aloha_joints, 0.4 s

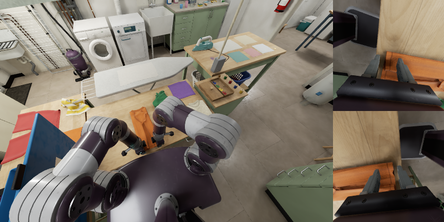R joints -32 6 86 80 47 5 -112, 276 -35 835, 4 10 -99, -99 -12 -5, 48. L joints -25 -3 94 82 61 4 -119, 261 80 834, 3 -9 -100, 99 12 2, 48. Torso joints 780. Base. Camera 9 -20 1643, 53 -16 -83, -29 -96 0
[-0.432, -0.047, 1.649, 1.436, 1.062, 0.077, -2.077, 0.51, -0.567, 0.099, 1.509, 1.393, 0.828, 0.084, -1.948, 0.52, 0.780, 0.000, 0.000, 0.000]

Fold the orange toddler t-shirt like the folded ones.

[-0.469, 0.027, 1.654, 1.381, 1.071, 0.035, -2.052, 0.51, -0.597, 0.165, 1.516, 1.348, 0.836, 0.043, -1.928, 0.52, 0.780, 0.000, 0.000, 0.000]
